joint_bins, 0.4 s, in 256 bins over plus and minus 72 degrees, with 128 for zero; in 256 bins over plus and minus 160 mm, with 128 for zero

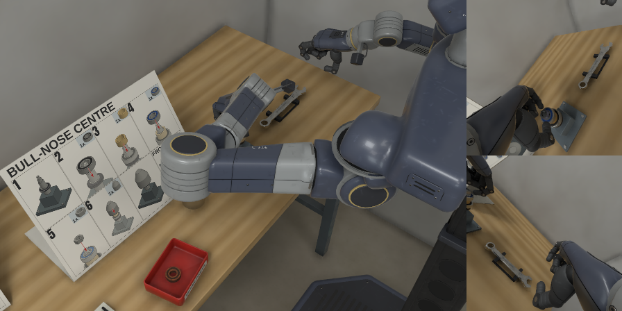R joints 90 56 -93 134 34 -66 29, 427 -238 152, 27 -2 -96, 95 18 27, 28, tips 16 17 107, 16 77 107, 6 43 74, -10 40 66, -21 39 60. L joints 36 94 -104 109 56 -54 62, 474 55 117, -1 0 -100, -90 43 1, 16, tips 17 -25 107, 17 -69 108, 6 -43 74, -10 -40 66, -22 -39 59. Torso joints 636. Base. Camera -100 815 1077, 41 -53 -75, -79 -61 0

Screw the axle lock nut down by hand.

128 127 127 128 127 128 128 74 128 128 128 128 128 128 128 128 128 128 128 128 128 128 128 104 122 132 122 121 74 198 43 128 128 128 128 128 128 128 128 128 128 128 128 128 128 128 130 128 128 128
